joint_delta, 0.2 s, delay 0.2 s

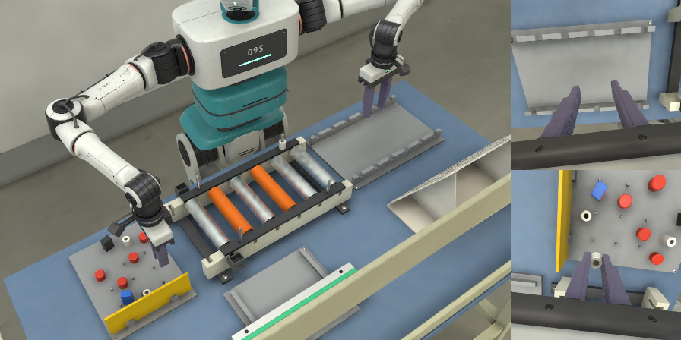R joints 101 71 -103 91 -86 87 -75, 458 -446 93, 0 0 -100, -100 -8 0, 19. L joints 118 73 -105 130 -76 94 -115, 331 296 159, 0 0 -100, 16 -99 0, 52. Torso joints 379. Base. Camera 1257 -589 1248, -60 31 -74, 48 88 -2

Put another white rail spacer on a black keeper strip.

R519536516625500530590491 L500500500500500500500499 B500500500
